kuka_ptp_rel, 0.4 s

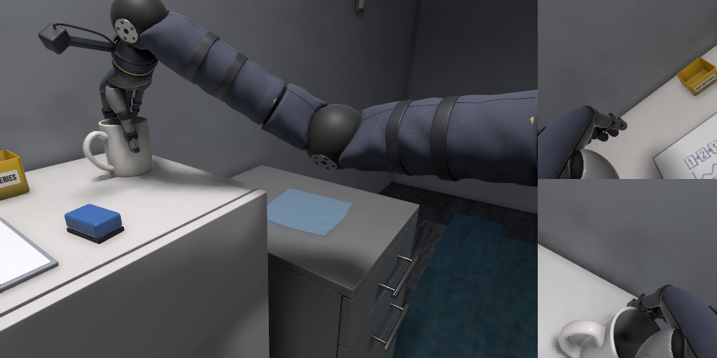R joints 76 12 -42 67 22 -90 40, 740 -142 250, 13 -3 -99, 97 -21 14, 96, tips 15 -12 123, 21 103 125, 4 106 125, -13 106 122, -28 104 102. L joints 117 42 -73 82 81 -99 38, 580 246 446, 0 0 -100, -100 0 0, 96, tips 15 12 123, 21 -106 124, 4 -106 125, -13 -107 122, -28 -104 102. Torso joints 432. Camera 180 142 388, 58 -73 -37, -79 -62 -1

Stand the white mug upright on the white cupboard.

R: PTP_REL {A1 1.62, A2 -0.46, A3 0.39, A4 -0.96, A5 0.33, A6 -0.83, A7 -0.67}
R: SET_index({index_x 0.0, index_y -0.1, index_z -1.0})
L: PTP_REL {A1 0.01, A2 0.05, A3 0.02, A4 0.07, A5 0.01, A6 -0.01, A7 0.02}
